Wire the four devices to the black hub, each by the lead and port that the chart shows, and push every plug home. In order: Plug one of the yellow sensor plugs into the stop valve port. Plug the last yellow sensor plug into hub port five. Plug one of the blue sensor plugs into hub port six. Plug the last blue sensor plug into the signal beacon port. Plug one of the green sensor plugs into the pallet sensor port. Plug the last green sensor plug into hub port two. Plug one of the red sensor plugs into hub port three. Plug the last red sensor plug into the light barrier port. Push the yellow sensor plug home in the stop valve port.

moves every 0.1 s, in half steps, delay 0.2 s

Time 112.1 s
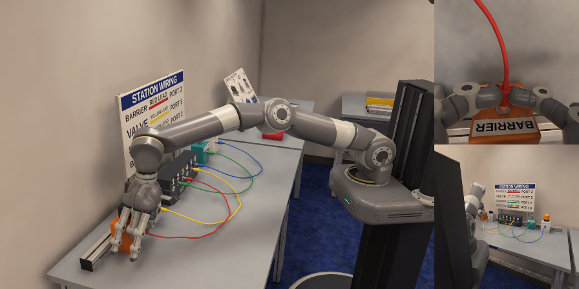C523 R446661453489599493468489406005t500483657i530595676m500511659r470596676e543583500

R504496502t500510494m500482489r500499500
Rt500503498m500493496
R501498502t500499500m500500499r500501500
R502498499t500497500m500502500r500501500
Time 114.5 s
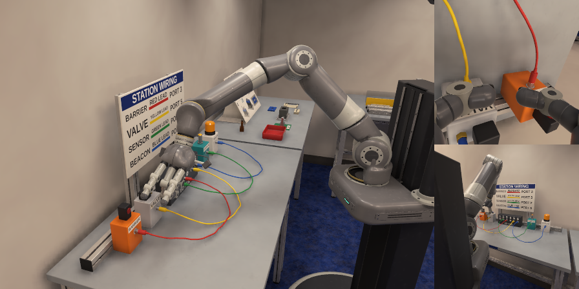C523 R464645480473584453485448416020t500477657i530623658m500520658r470624657e568550544

R474558509r500504496
R478542492
R484530487500500500500t500503500m500498500r500503497
R492516494t500506500m500495500
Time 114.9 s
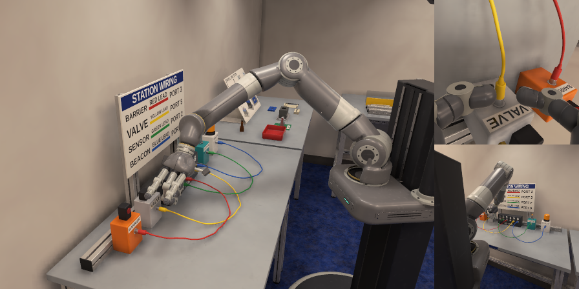C523 R459658486472579446487441420022t500476658i530625657m500521660r470621660e562560551

R497506497
Rm500495500
Rt500499500m500495500r500504496
Rm500495500
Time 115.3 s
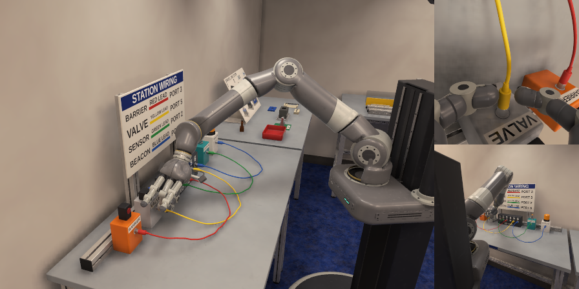C523 R457661484472579446487441420013t500481658i530625657m500517660r470621661e560562550

Rt500500499m500498499
Rt500507496i500496504m500490494r500502498
R501500502t500513493i500493506m500482489r500498501
Rt500515491i500493506m500479485r500495504
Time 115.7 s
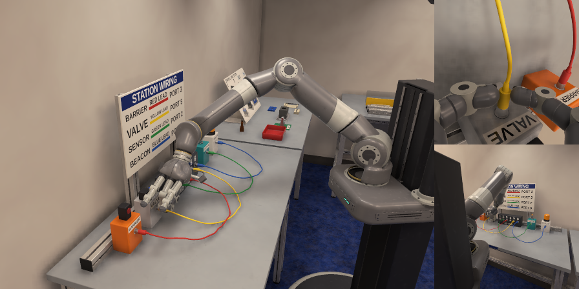C523 R457661484471579446487441420010t500480658i530625657m500514660r470620661e560562550

Rt500514492i500492506m500480487r500494505
Rt500515492i500492506m500478487r500496503
Ri500492506r500497502
R497500500i500492505r500497502
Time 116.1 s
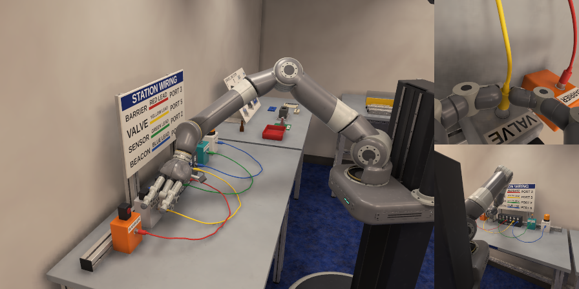C523 R457661484471579446487441420006t500483656i530616664m500512658r470612667e560562550

R493500501i500492505m500478486r500497502
R490500503i500492505r500497502
R485498504i500492505
R485498504
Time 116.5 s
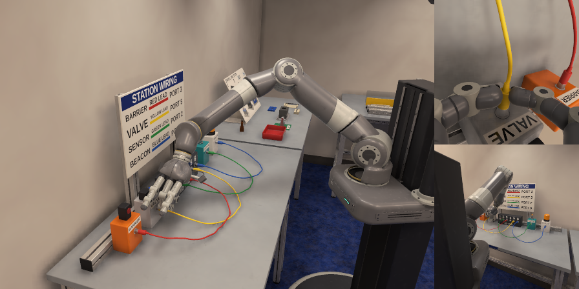C523 R457661484472579446487441420005t500483657i530607670m500512659r470609670e560563550

hold
R488500505
hold
R488500507
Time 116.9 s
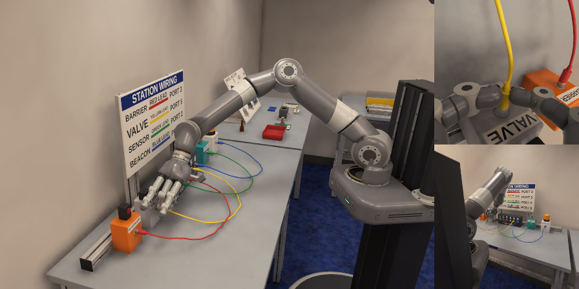C523 R457661484472579446487441420005t500483657i530600675m500512659r470607671e559563550

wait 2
R494500505
R501502502
R503502500
Rt500512493m500481488
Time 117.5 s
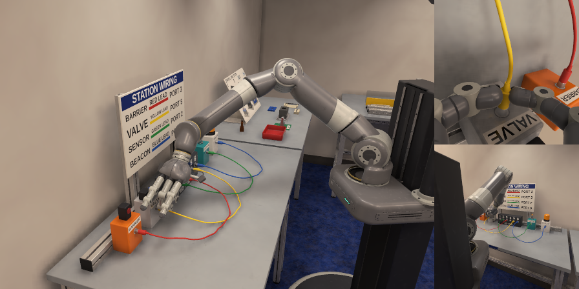C523 R457661484471579446487441420005t500483657i530600675m500512659r470607671e560563550

Rt500505498m500491496
R498500501t500499500m500499500
Rt500498500m500501500
Rt500497499m500502499
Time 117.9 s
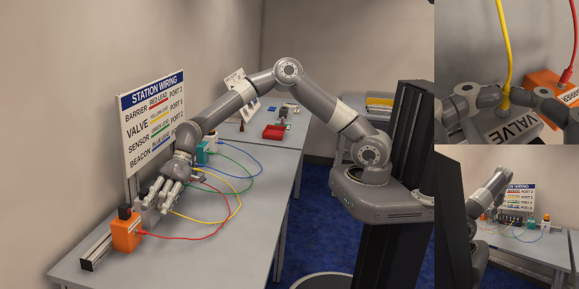C523 R457661485471579446487441420006t500483657i530600675m500513660r470607671e560562550

Rt500496499m500503499
Rt500491502i500510494m500509500r500507495
Rt500494501i500517489m500510500r500510493
Ri500518487m500507501r500513490
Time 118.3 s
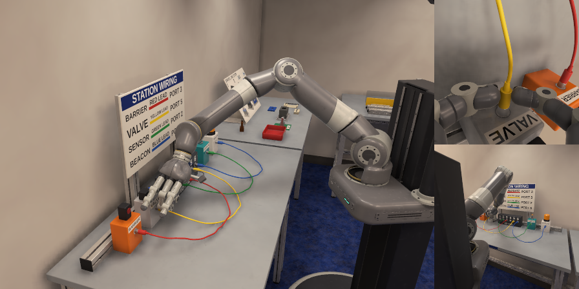C523 R457661485471579446487441420013t500480657i530600675m500516659r470607671e560562550

Ri500515488m500502501
R500498500i500510492r500505495
R511480507i500507495r500505496
R526456515
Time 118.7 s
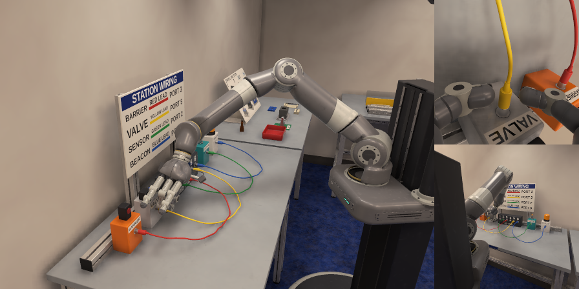C523 R457661485471579446487441420026t500475657i530619661m500524660r470618663e560562550

R543432508503500497500i500501499
R556416492507498496500r500505496
R573414475516496492500i500502498r500504496
R588422468525494487500
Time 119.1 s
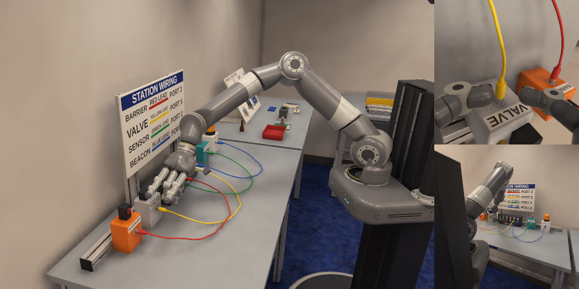C523 R464650486472580447487442419026t500474658i530623659m500523660r470621660e570551549

R590432467528494487500
R584442469528496487500t500498500m500502500
R573452475525496487500t500489500m500511500
R560462478521496488500t500486507m500519512
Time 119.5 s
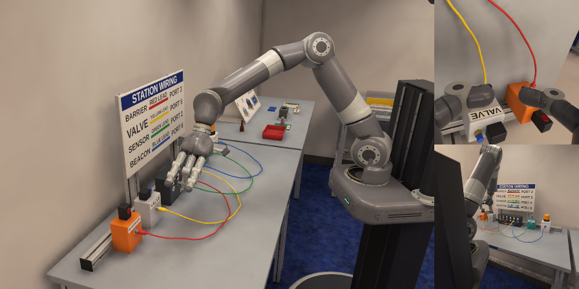C523 R482634480479590462486459410026t500474658i530622659m500523660r470624657e585535534

R545474486517498489500t500483512i500503497
R532480489511500491500t500489511
R518488493506500495500
Rt500496503
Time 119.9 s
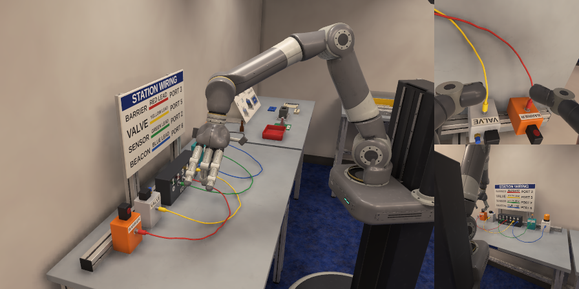C523 R495627477487596475485473405058t500460666i530622659m500541671r470625657e592530527

Rt500498501
hold
Rt500501499
hold
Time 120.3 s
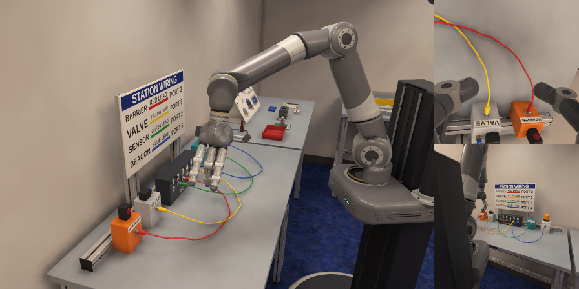C523 R496626476488596476484475405065t500454671i530622659m500543672r470625657e592530526

hold
hold
hold
hold
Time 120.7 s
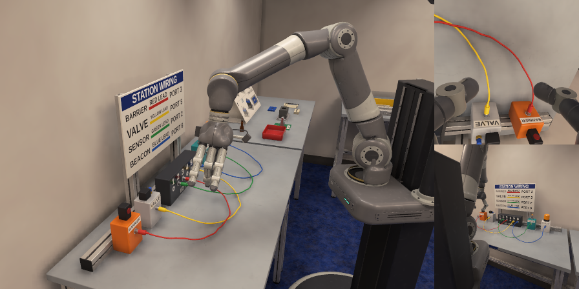C523 R496626476488596476484475405064t500455670i530622659m500543672r470625657e592530526

hold
hold
hold
hold
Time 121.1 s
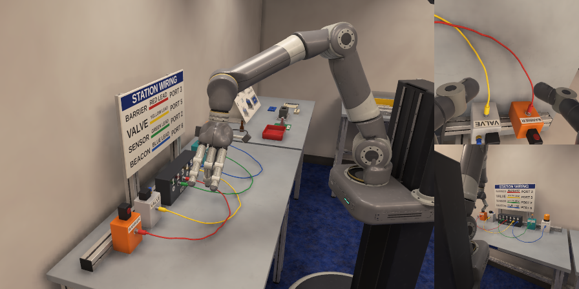C523 R496626476488596476484475405064t500455670i530622659m500543672r470625657e592530526

hold
hold
hold
hold
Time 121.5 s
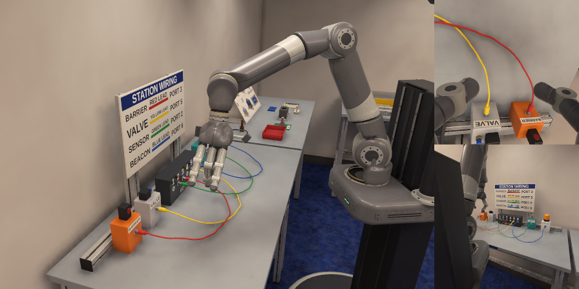C523 R496626476488596476484475405064t500455670i530622659m500543672r470625657e592530526

done
